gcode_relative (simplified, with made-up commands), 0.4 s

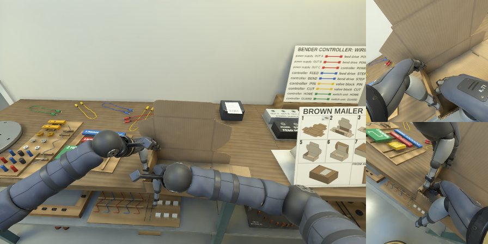R 464 95 907, -9 29 -95, 99 15 -4, 92, tips 15 -7 124, 21 100 125, 4 100 126, -12 101 122, -27 99 105. L 543 108 966, -2 -26 -97, -98 20 -4, 96, tips 16 16 122, 21 -106 124, 4 -107 125, -12 -108 121, -28 -104 102. Base. Camera 131 -3 1456, 80 -1 -60, -1 -100 0

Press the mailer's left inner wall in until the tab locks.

T1 G91 G1 X-6.3 Y-46.6 Z26.2 A-4.1 B0.5 C-2.5 S91.8
T1 M100 (index) -1.4 -0.1 0.0
T2 G91 G1 X-0.6 Y-2.3 Z28.8 A0.0 B0.0 C0.0 S89.3
T2 M100 (thumb) -0.9 -2.9 0.5
T2 M100 (ring) -0.4 1.7 0.8
